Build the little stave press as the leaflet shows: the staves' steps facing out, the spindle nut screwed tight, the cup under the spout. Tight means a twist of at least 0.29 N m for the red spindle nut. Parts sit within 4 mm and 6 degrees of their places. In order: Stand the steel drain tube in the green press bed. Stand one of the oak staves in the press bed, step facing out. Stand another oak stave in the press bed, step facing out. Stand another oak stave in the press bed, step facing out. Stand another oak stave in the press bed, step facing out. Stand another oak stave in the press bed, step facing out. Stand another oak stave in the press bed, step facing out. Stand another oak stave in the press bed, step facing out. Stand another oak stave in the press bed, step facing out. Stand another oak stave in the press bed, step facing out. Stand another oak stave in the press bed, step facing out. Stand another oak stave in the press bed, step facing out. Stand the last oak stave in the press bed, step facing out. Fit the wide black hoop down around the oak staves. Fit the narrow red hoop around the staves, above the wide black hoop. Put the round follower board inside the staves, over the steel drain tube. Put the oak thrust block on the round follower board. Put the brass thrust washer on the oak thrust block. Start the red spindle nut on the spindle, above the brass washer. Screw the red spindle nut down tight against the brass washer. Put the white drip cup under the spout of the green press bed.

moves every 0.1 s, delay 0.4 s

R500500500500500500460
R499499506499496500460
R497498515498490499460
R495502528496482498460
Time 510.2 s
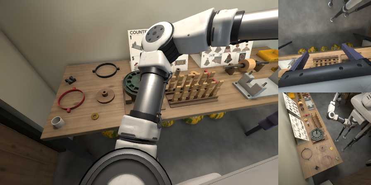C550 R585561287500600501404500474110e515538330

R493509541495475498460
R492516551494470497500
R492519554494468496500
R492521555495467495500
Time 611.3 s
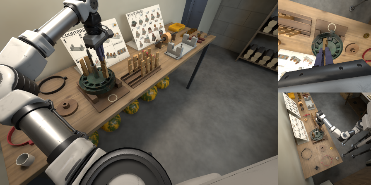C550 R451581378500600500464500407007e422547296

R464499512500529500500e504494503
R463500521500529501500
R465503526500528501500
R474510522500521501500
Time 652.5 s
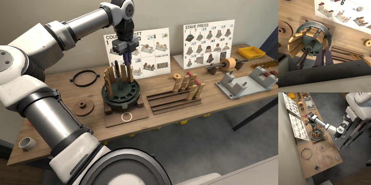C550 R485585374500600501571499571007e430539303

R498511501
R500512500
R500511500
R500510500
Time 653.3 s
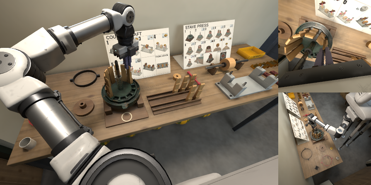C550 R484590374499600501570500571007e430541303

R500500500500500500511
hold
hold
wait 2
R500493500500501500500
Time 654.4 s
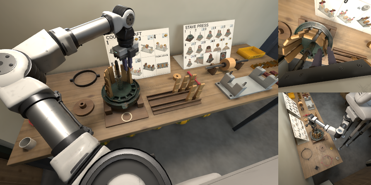C550 R484591374499600501570500571018e429541303

R541507499500535500500
R541508499500535500500
R542509499500534500500
R542509500501534500500
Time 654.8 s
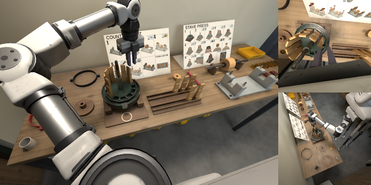C550 R491584374499600501586500551018e433540307

R541509500501534500500
R541509499500535499500
R541509499500535499500
R542509499500534500500
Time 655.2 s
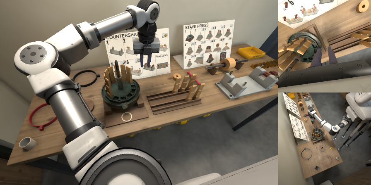C550 R508587374499600501600501503022e441543316

R542509499500534500500
R541509499501535500500
R540511500501534500500
R539512499500533500500
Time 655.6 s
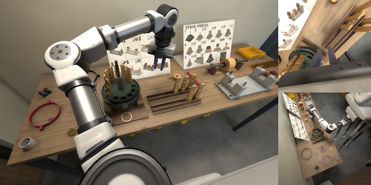C550 R525591374500600501589500454022e451547325

R533514500500528500500e526514512
R523514499500521499500
R513512500500513499500
hold
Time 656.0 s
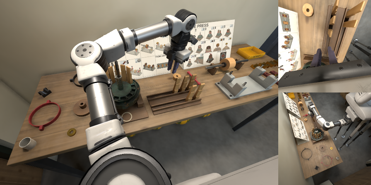C550 R542595374500600501556501417022e464551332

hold
R500500500
hold
R500504499500500501500
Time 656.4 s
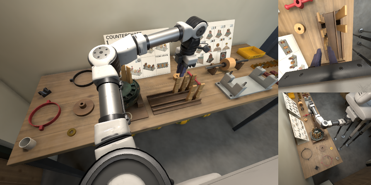C550 R552600374501600500529500404022e472556336

R500512498500501502500
R500518498
R500518498
R500512499
R500506500
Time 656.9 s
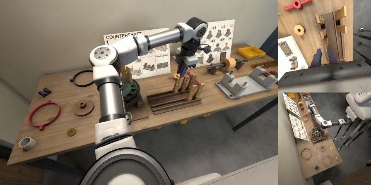C550 R553601374501600501526500404022e472556336

hold
hold
R500500500500500500478
hold
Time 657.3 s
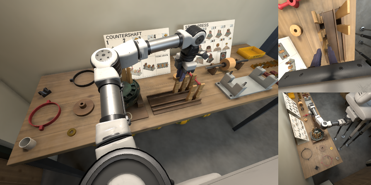C550 R553607373499600501526501403022e472559336

hold
hold
hold
hold
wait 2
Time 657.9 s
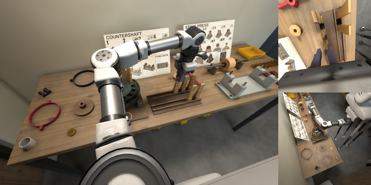C550 R553608373499600501526501403015e472559336

R499487500
R499474500
R498462500500497500500
R494460500500492501500
R478468499500481501500
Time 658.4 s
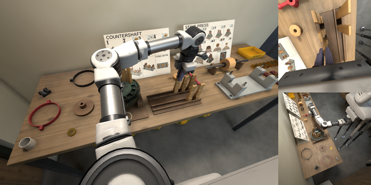C550 R553608373499600501526501403007e472559336

R461479497500471500500
R451487495500467500500
R450489495499466500500
R450490495499466500500
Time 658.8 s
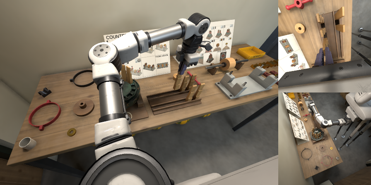C550 R552595373499600501530501405007e472552335

R449491495499466500500e462494477
R449491495499466501500
R449491495499466501500
R449491496500466500500
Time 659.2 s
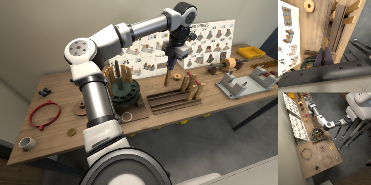C550 R534588371499600500568501427007e458547328

R449491496500466500500
R451492496499467500500
R455496496499469500500
R469504497500478501500
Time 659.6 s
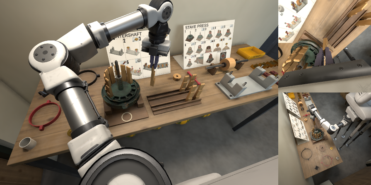C550 R513585369498600499595501468007e442544317

R483511498500488501500
R495510499500495500500
R499504500
R500500500
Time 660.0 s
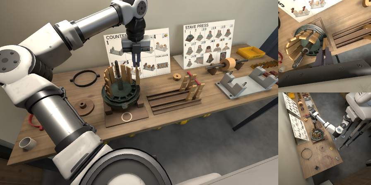C550 R493582367500600498599500515007e431541305

hold
R500501500
R500504501500501501500
R500508502501501501500
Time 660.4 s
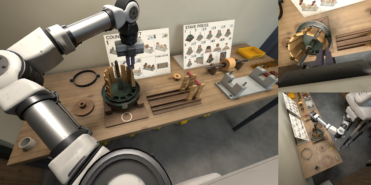C550 R489585366500600499596501527007e428541302

R500511502
R500513501
R500512500
R500511500
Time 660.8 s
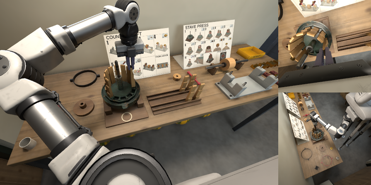C550 R488586367499600499597501526007e428541302

hold
R500502500
hold
hold
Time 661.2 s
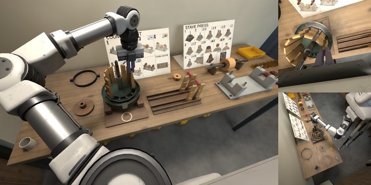C550 R488591367499600499597501526007e428543303

R500501500500500500515
R500501500500500500511
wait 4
R500492500
R500480500500501500500
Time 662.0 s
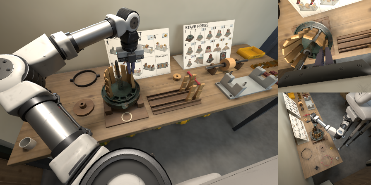C550 R488592367499600500597501526009e427544303

R512477499500509500504
R534486496500521500500
R553499494500530500500e522506528
R561507493500534500500
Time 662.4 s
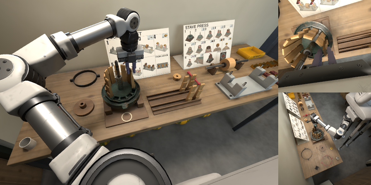C550 R488591367499600499597501526018e428544302

R564510493501535500500
R564510492501534500500
R565511491500534499500
R564512492500534499500
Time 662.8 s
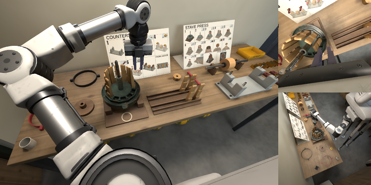C550 R500585366499600500600501501018e433542309

R564512493500534499500
R564512492501534499500
R563513492501534499500
R561515493500533500500
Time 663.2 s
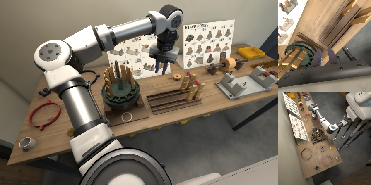C550 R527589363499600501588501453022e448545322

R552515494500528500500
R536516495500519499500
R519512498501511499500
R507506499
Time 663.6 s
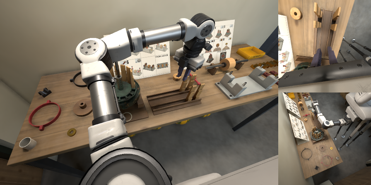C550 R553595360500600501555501416022e468549333

hold
hold
hold
hold
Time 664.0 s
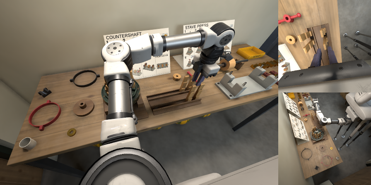C550 R570601358500600501527501404022e483553337

R499509501499501500500
R499517501499501501500
R499520501
R500516499
R500510499
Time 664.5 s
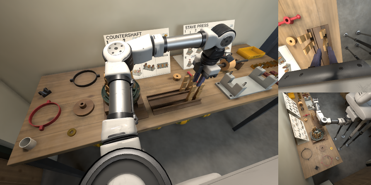C550 R570601358500600501526501404022e483553337

hold
hold
R500499500500500500478
hold
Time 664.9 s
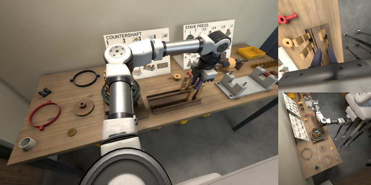C550 R570608358499600500526501403022e483556338

hold
hold
hold
hold
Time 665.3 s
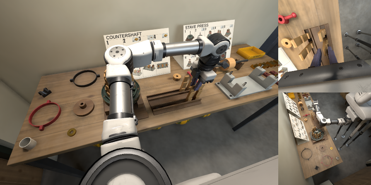C550 R570609358499600500526501403022e483557338

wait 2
R500489500
R500476501
R500463501500501500500
R496458500500502500500e501483496
